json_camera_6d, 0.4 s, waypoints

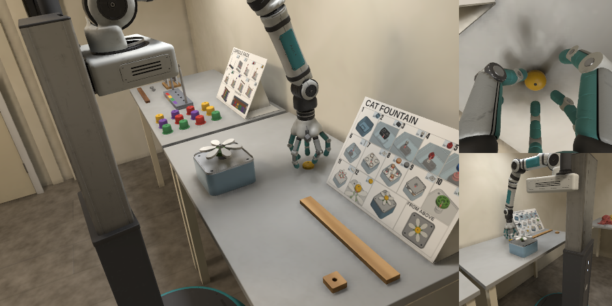R 277 12 1316, 14 88 45, -47 -34 82, 52, tips 0 -34 146, 63 -21 146, 20 28 147, -20 27 147, -63 -21 146. Base. Camera 686, -14 -88 -45
{"arm": {"position": [0.277, 0.012, 1.316], "rotation": [-0.874, 0.323, -0.364, -0.467, -0.344, 0.815], "gripper": 0.052, "thumb": [0.000, -0.034, 0.146], "index": [0.063, -0.021, 0.146], "middle": [0.020, 0.028, 0.147], "ring": [-0.020, 0.027, 0.147], "little": [-0.063, -0.021, 0.146]}, "base": [0.000, 0.000, 0.000]}

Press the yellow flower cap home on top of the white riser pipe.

{"arm": {"position": [0.280, 0.021, 1.322], "rotation": [-0.874, 0.324, -0.363, -0.466, -0.344, 0.815], "gripper": 0.052, "thumb": [0.000, -0.034, 0.146], "index": [0.046, -0.015, 0.146], "middle": [0.021, 0.028, 0.147], "ring": [-0.020, 0.027, 0.147], "little": [-0.046, -0.015, 0.146]}, "base": [0.000, 0.000, 0.000]}
